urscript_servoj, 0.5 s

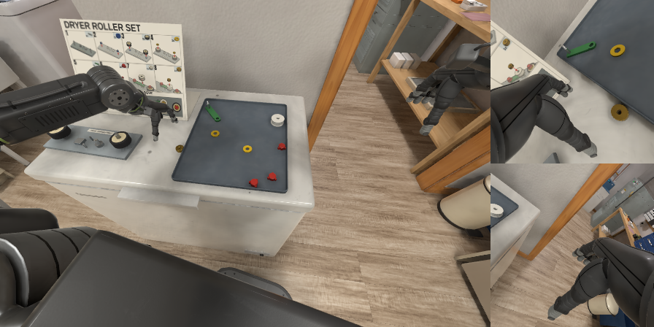R joints 134 56 -113 117 86 -73 60, 498 -212 1092, 0 0 -100, 100 0 0, 81, tips 13 -10 103, 18 89 104, 3 89 105, -11 90 102, -24 88 86. L joints 114 88 -118 114 74 -58 29, 464 401 910, -10 1 -99, -99 3 10, 81, tips 13 11 103, 20 -90 104, 5 -89 105, -9 -35 53, -18 -34 48. Torso joints 657. Base. Camera 123 23 1318, 56 18 -81, 30 -95 0
servoj([2.3425, 0.9836, -1.9808, 2.0386, 1.4931, -1.2690, 1.0517]) # right
rq_move(0) # right
set_thumb([0.013, -0.010, 0.103]) # right
set_index([0.018, 0.089, 0.104]) # right
set_middle([0.003, 0.089, 0.105]) # right
set_ring([-0.011, 0.090, 0.102]) # right
set_little([-0.024, 0.088, 0.086]) # right
servoj([1.9834, 1.5302, -2.0620, 1.9931, 1.2836, -1.0069, 0.5148]) # left
rq_move(0) # left
set_thumb([0.013, 0.011, 0.103]) # left
set_index([0.020, -0.090, 0.104]) # left
set_middle([0.005, -0.089, 0.105]) # left
set_ring([-0.009, -0.035, 0.053]) # left
set_little([-0.018, -0.034, 0.048]) # left
set_torso([0.657])
set_base([0.000, 0.000, 0.0000])

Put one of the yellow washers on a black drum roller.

servoj([2.3455, 0.9844, -1.9790, 2.0392, 1.4965, -1.2714, 1.0509]) # right
servoj([1.9234, 1.0827, -2.1466, 1.9161, 1.1636, -0.9040, 0.9703]) # left
set_index([0.020, -0.089, 0.104]) # left
set_middle([0.005, -0.090, 0.105]) # left
set_ring([-0.009, -0.034, 0.056]) # left
set_little([-0.019, -0.034, 0.049]) # left
set_torso([0.656])
